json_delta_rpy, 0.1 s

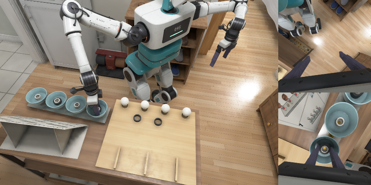R 145 -553 74, 0 0 -100, -86 51 0, 44. L 344 250 162, 0 0 -100, 0 100 0, 128. Base. Camera 695 -714 935, -46 39 -79, 61 79 3

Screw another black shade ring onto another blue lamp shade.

{"right": {"rotation": {"roll": 0.2, "pitch": -0.2, "yaw": -11.2}, "grip": 0.27}}
